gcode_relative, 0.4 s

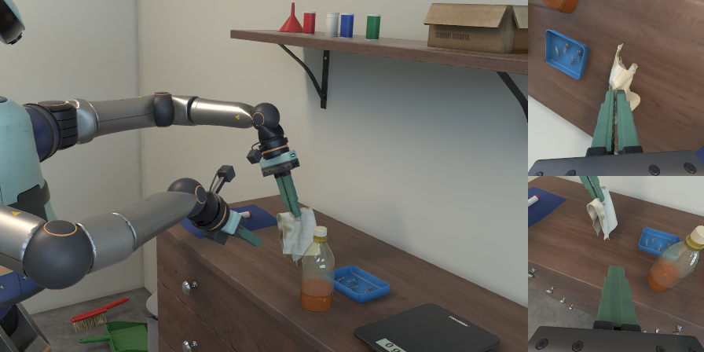R 509 164 126, 38 72 -58, 88 -47 0, 0. L 560 376 119, 36 -14 -92, -87 30 -38, 3. Camera 727 -935 581, -17 95 -28, 98 19 3

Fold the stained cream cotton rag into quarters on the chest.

T2 G91 G1 X-70.7 Y27.0 Z-41.2 A-5.6 B-15.7 C1.1 S4.5
